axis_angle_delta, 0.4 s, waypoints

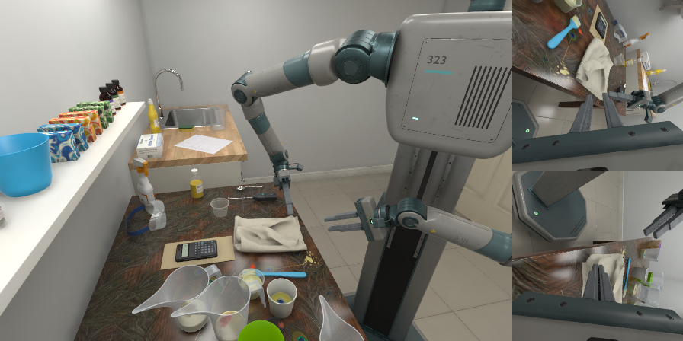R 38 -424 839, 54 54 -64, 58 32 75, 2. L 110 -234 912, 0 -85 -53, -17 -52 83, 24. Camera 862 -37 1508, -73 -50 -46, -56 83 0

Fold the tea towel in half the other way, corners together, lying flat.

right position: -2.1 0.3 -0.4; rotation: -0.03 -0.08 -1.00 9.4; gripper: 0.4
left position: 0.0 0.0 0.0
